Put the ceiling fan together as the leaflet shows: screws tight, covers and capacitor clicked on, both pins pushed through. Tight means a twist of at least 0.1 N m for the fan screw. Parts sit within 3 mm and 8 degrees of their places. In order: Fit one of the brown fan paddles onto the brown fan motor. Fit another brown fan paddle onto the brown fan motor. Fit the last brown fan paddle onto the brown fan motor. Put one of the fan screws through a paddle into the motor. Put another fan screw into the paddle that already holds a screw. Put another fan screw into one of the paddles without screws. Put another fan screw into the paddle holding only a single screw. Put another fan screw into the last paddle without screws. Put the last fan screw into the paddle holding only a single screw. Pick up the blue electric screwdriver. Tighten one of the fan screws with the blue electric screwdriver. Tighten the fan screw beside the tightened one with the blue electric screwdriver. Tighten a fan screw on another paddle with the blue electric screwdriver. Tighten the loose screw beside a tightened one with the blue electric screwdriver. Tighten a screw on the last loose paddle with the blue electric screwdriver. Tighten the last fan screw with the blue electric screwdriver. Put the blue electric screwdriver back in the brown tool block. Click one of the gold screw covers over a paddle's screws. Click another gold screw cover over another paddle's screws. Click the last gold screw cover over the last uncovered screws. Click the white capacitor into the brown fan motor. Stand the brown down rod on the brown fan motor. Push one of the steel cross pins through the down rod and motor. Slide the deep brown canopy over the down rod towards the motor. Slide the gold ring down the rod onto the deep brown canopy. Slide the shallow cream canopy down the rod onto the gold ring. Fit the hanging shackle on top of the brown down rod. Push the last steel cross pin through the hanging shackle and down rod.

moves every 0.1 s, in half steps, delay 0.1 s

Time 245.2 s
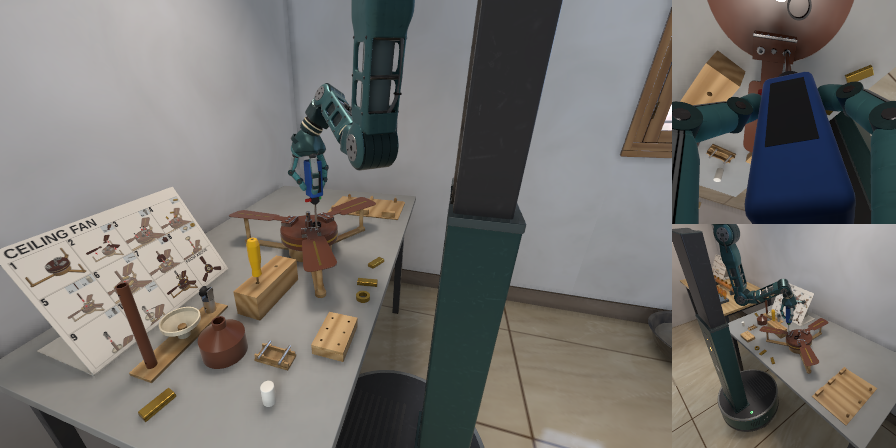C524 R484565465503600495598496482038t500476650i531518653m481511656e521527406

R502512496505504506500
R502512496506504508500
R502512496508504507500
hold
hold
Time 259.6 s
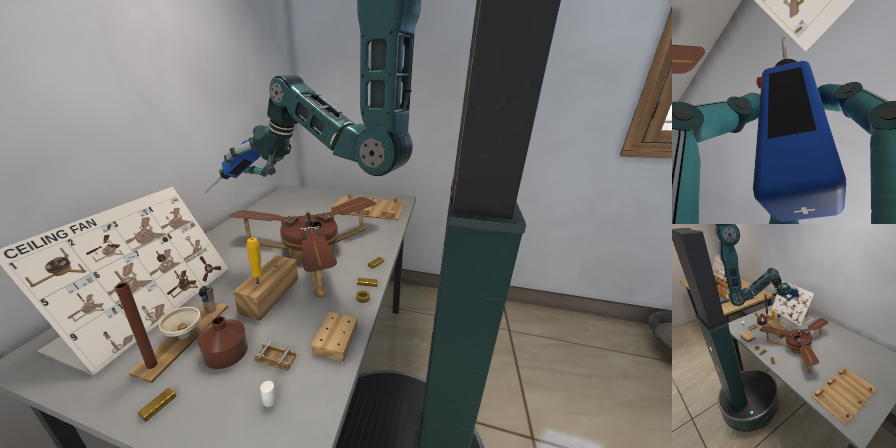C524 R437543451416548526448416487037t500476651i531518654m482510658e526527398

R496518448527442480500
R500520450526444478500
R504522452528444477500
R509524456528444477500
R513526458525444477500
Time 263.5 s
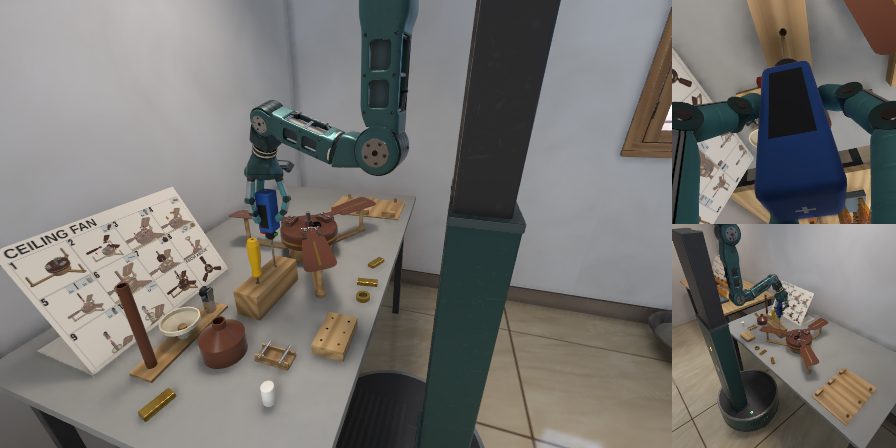C524 R455574432493598481542485410037t500476651i531518654m482510658e525527400

R500508500
hold
hold
hold
R500510500497500502500
R500524500
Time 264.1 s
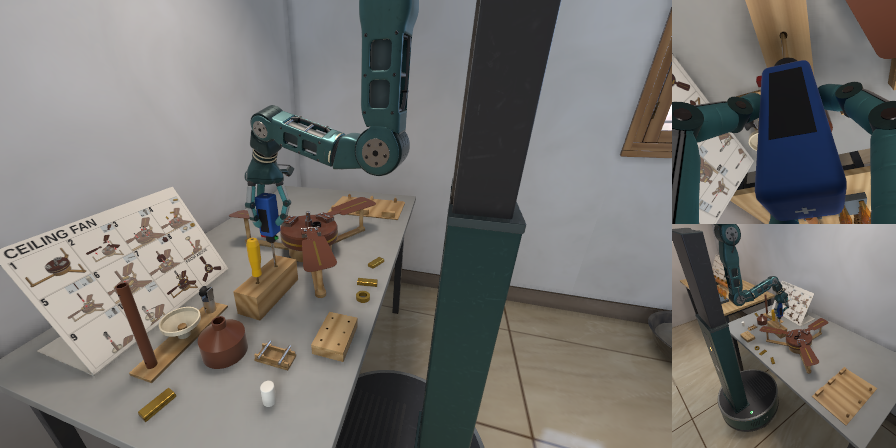C524 R454575432493598481542485410037t500476651i531518654m482510658e525527399

R502536499497500502500
R502540499
R500542500
R497538500
R497528500
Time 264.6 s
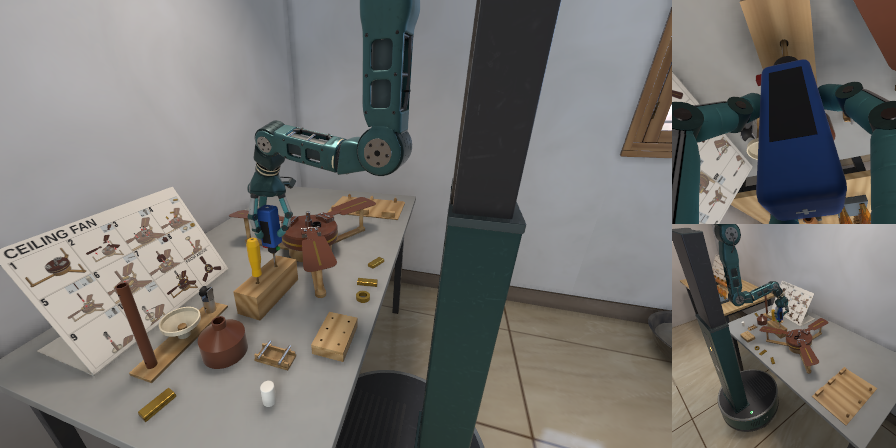C524 R455586432492597479542484411037t500476651i531518654m482510658e526527399

R499518498
R499510498
hold
hold
Rt500502498i483490494m490506501
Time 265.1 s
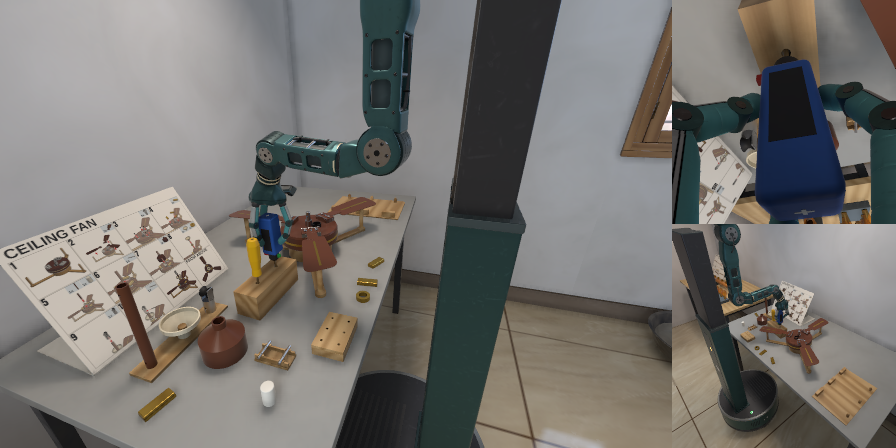C524 R455589432492598479542484410037t500476651i531518654m482510658e526527399

Rt500484501i513508501m493504499
Rt500484500i514508501m493504499
Rt500484500i516509501m493504499
Rt500486500i512507499m495503499
Rt500493501i505503498m495503498
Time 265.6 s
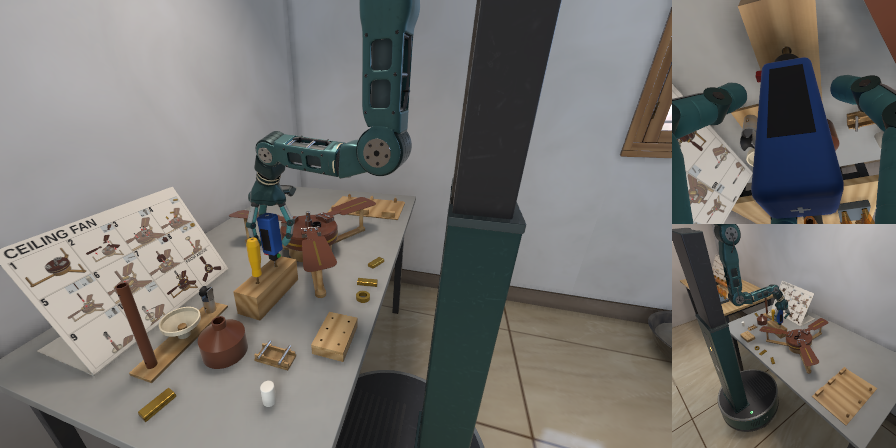C524 R454589431492597479542484411069t500456651i546526654m472516657e526527399

Rt500498501i500500498
Rm498501498
Rm499500498
Rt500501501m500500498
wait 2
R500472500t500497500i497498500m487508500
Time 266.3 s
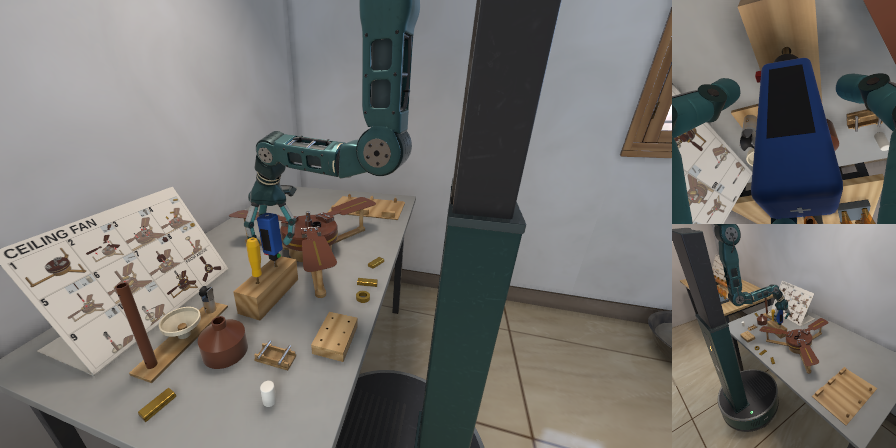C524 R454589431492597479542484410072t500454653i546526653m470517653e526527399

R501442502
R502418503
R505408506500500497500
R509404508500504497500
R517414512499510496500
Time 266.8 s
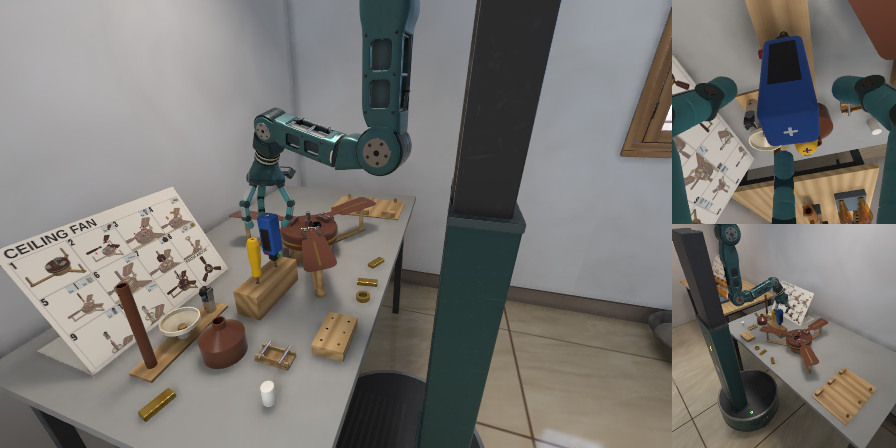C524 R455571432492598480541485410081t500451653i543525653m458524653e524527400

R543454528494530489500
R569498543491550484500
R586526546488560481500
R591536539488562481500
R594540530488562481500
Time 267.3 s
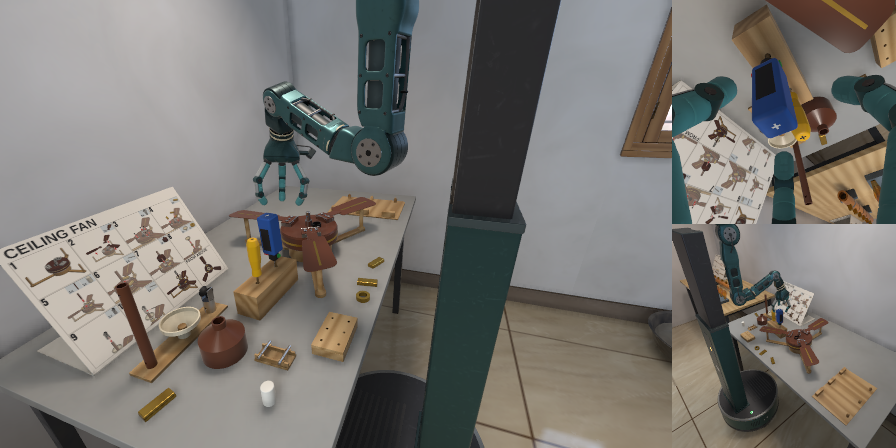C524 R470566441494597476504476403082t500451653i543525653m457525653e524527399

R594542520491562482500
R594544510493562480500
R594544500493562480500
R594544495493560480500
R593546491492560479500
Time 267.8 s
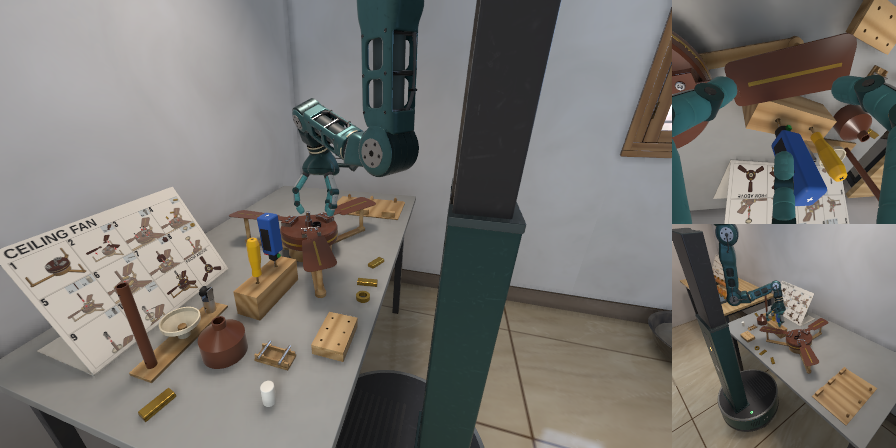C524 R495577444494595471449472419082t500451653i543525653m457525653e528526393

R592548484492562479500
R590554478492560479500
R580566473494554479500
R566578471496546481500
R544590475496532485500
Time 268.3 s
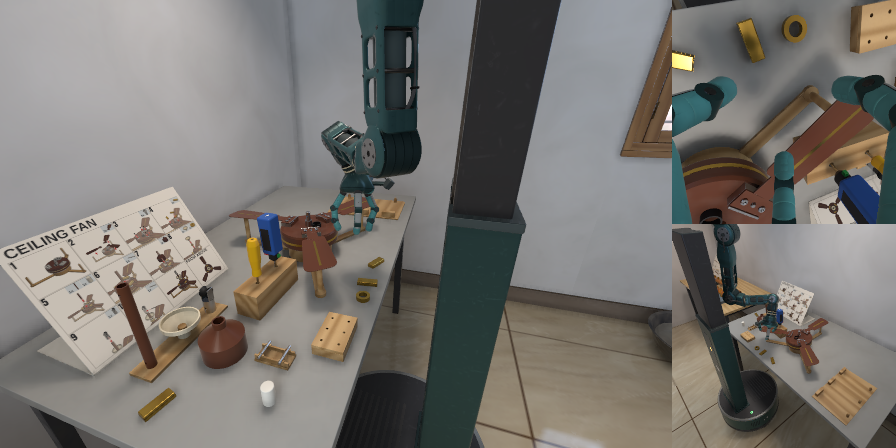C524 R517591439493594467412479458082t500451653i543525653m457525653e527526388

R523592481497520492500
R509574488
R504552492500504497500
R501534494
R500526493500500500500
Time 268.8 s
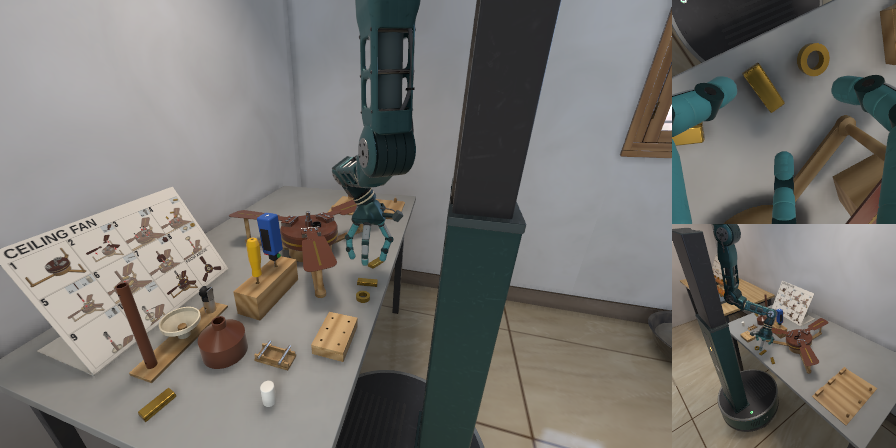C524 R522610435494594466406483471082t500451653i543525653m457525653e525526391

R501514494
hold
hold
hold
R498520491503500500500
